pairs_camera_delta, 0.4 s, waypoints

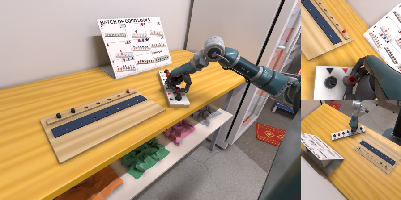R 113 -37 700, -5 84 54, -88 -29 37, 11, tips 18 28 107, 18 63 107, 6 45 64, -10 42 57, -21 42 52. Base. Camera 367, 4 -84 -53

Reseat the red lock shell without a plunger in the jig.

position x=-1 y=+2 z=-1 rotation rx=-1.1 ry=+0.1 rz=-0.3 grip=-4 thumb thumb_x=+0 thumb_y=+1 thumb_z=-2 index index_x=+1 index_y=-5 index_z=-2 middle middle_x=+0 middle_y=+0 middle_z=+0 ring ring_x=+0 ring_y=+0 ring_z=+0 little little_x=+0 little_y=+0 little_z=+0 | base forward=+0 left=+0 turn_left=+0.0
